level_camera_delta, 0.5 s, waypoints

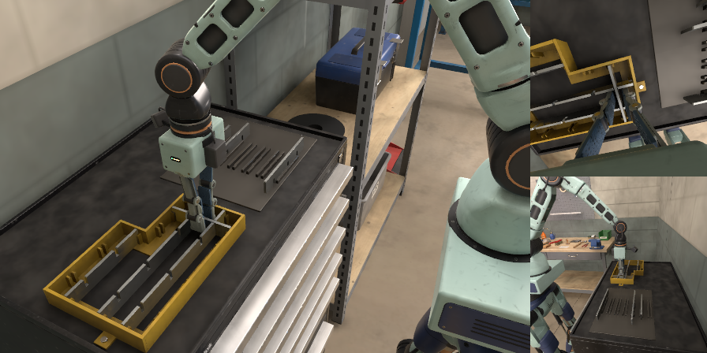R -117 571 638, 0 100 0, 46 0 89, 19. Base. Camera 604, -1 61 80, 100 1 0

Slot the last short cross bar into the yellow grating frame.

R500493499500500500503
